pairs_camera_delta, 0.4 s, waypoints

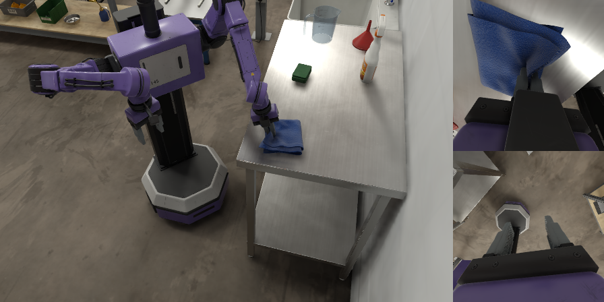R -243 -56 1145, 5 64 77, -72 56 -42, 62. L 172 -74 1385, 33 61 72, -94 17 28, 9. Camera 1951, -5 -64 -77

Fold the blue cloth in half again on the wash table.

R: position x=+0 y=+0 z=+0 | L: position x=+12 y=-23 z=-30 rotation rx=+0.2 ry=-3.9 rz=+3.2 grip=-3
